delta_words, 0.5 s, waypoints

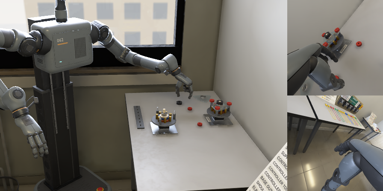R -430 724 1123, 0 100 0, 71 0 -71, 96, tips 17 -13 122, 29 106 123, 6 107 125, -18 107 121. L 252 760 1752, 0 100 -1, -96 0 29, 33, tips 17 -13 123, 27 -80 125, 6 -44 75, -13 -40 67. Base. Camera 883, 1 40 92, 100 -1 0

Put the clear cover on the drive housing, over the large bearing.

R right 0t500500500i500500500 L right 105 down 38 away 153 tipaway 1 ccw 17t501500500i500500500m500500500r500500500 B500500500
